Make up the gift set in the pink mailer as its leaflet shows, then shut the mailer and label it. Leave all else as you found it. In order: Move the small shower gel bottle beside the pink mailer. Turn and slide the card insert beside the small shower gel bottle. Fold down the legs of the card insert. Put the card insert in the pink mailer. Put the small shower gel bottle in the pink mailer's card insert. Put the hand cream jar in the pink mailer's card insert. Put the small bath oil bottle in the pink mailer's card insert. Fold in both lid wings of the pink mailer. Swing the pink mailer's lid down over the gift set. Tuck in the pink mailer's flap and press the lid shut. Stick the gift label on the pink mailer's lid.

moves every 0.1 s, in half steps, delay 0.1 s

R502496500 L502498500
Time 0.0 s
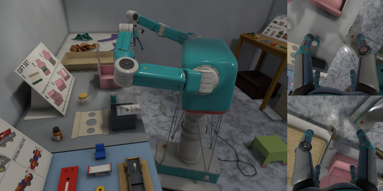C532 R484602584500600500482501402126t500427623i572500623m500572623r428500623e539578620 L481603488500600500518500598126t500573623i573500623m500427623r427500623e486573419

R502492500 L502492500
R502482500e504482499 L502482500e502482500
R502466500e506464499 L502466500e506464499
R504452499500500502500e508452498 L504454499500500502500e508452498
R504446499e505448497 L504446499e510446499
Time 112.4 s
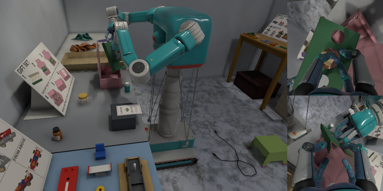C532 R457582549513570430408482465059t500464623i532500623m500536623r467500623e465566654 L461597530479587544515548413059t500524625i507500622m500451617r496500622e499586449

R488500503494494516500t500502501i503500500 L486498503494494516500m500498499r501500499
R488500503494494516500t500504500i498500500 L484498502494496516500
R506496499501502496500t500506498 L506498500501502496500
Rt500507497i493500500 Lm500499499
Rt500506496 Lr502500499
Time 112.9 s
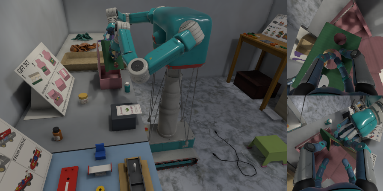C532 R455582549510569429410476463057t500466624i536500623m500536623r467500623e466566654 L459598530474587542515547413059t500524625i507500622m500451616r496500621e499586449

Rt500506496i493500500 L502496501m500499499r501500499
Rt500504497i491500499 Lr501500500
R500498500t500502499i490500498 L500496500499500502500m500499499
R496498501497500505500t500499502 L496494499496500507500
R494498501494500508500t500500503i494500498 L492494500494502510500m500499499
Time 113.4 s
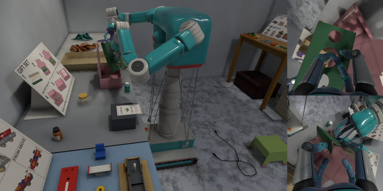C532 R455583549510569428410475464057t500466622i530500623m500536623r467500623e466567655 L459598530472587541514546412059t500524625i507500622m500452615r496500622e498586449

R493498504492500510500t500502503i498500498 L490494501492502510500
R492500502492502510500t500503503i502500499 L489494499492500510500
R492500502492502510500i506500500 L489492499492500510500m500499499
R492500502490500511500t500501498i504500501 L489492499492502510500
R492500500490500511500t500497497i504500502 L489494499492502510500
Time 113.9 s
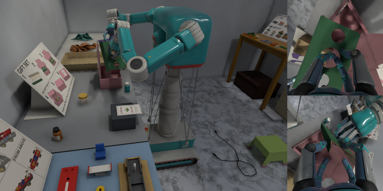C532 R452583550504564423413464466058t500465625i534500623m500536623r467500623e468569658 L455597529465587535510541409057t500524625i507500622m500453614r496500622e496583450

R492500500492500510500t500495497i501500502 L489496499492500510500m500498499
R494500500492500510500t500497496 L489494499492500510500m500499499
R494500501494500508500t500504497i498500500 L490494501492500508500m500499499
R502496501502500500500t500510498i498500499 L504498501502500500500m500499499
Rt500512499i497500498
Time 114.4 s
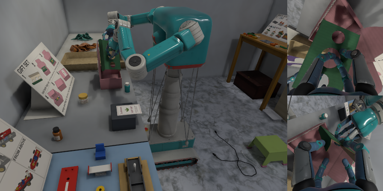C532 R450584550500560420416457468062t500460621i535500624m500536623r467500623e470571659 L452596529459586530508536407057t500524625i507500622m500453613r496500622e496582450

L506498499501500498500m500499499
Ri495500498
Ri492500498 Lm500500499
Ri490500498
R500496498498500500500 L500496498499502502500
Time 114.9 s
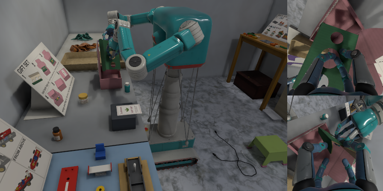C532 R451584550501562421415459467055t500468621i534500623m500536623r467500623e470571659 L453597529461586532509538408059t500524625i507500622m500452612r496500622e496582450

R498498499495500503500i491500498 L496496499495502505500m500500499
R496498501493502504500 L494496500493500506500
Ri493500499 Lm500500499
Ri495500500
Lm500501499
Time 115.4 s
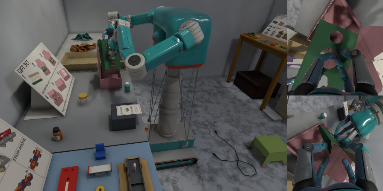C532 R450584550499559419416456469055t500468621i531500623m500536623r467500623e471572660 L452597529459586529508535407059t500524625i507500622m500451611r496500622e495581451

hold
R500498500500498502500
R500498500501496504500 L500498500500500506500
R498500500500496506500 L500500502500498508500
R498500500500496508500 L500500502500496508500
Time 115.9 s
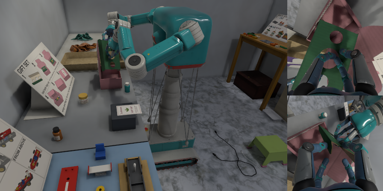C532 R450584550499559419418453467055t500468621i531500623m500536623r467500623e471572660 L451597529456585528509535407059t500524625i507500622m500451611r496500622e495581451

R499500502500496508500 L500500502498496509500
R498500500500496508500 L500500502499496511500
R498500500498496509500 L499500502501496510500
R496500501498496509500 L499500502500498508500
R499498502500496506500 L501498504500498506500
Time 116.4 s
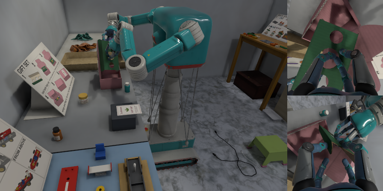C532 R449585550498558418423447464055t500468621i531500624m500536623r467500623e471573660 L450598529448582526510536407059t500524625i507500622m500451611r496500622e496583451

Lm500501499
R500496500 L502496501
L502496500499502502500
hold
hold
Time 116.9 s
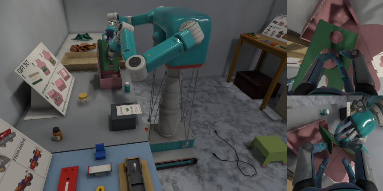C532 R449585550498558419424446464055t500468621i531500624m500536623r467500623e471573660 L450598529447581525510535407059t500524625i507500622m500452610r496500622e496583451

R502512500 L502512501
R502528500500502500500 L502528501
R500536500 L502536501
R502536500 L502534500500504500500
R502536501498504499500 L502534500500506498500
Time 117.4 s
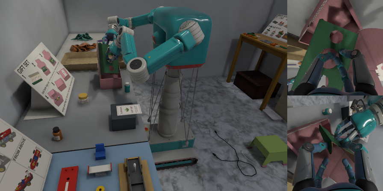C532 R449592550498558419424446464055t500468621i531500624m500536623r467500623e473577661 L450605529448581526509536407059t500524625i507500622m500452610r496500622e498586450

R502538501497506497500 L502536500497506497500
R502536501497508495500 L500534500497508497500
R504534501499508494500 L500532498497510495500
R506528499498510492500 L501524496496512493500
R506520499498512490500 L499516496498514490500
